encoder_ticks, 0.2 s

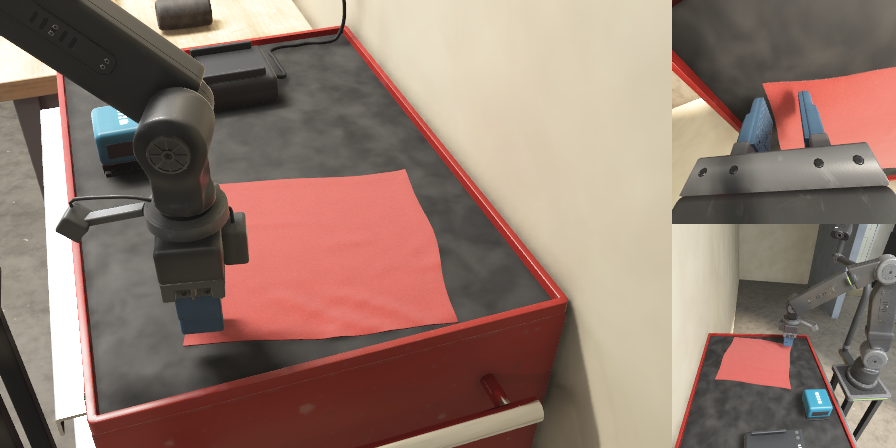R joints 19 8 122 0 50 -8, 303 -155 995, 0 0 -100, 19 98 0, 32. Camera 266 -672 1493, 24 74 -63, 95 -31 -1
2262,2141,3436,2045,2614,1962,32

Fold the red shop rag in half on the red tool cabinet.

2263,2158,3448,2044,2586,1953,32
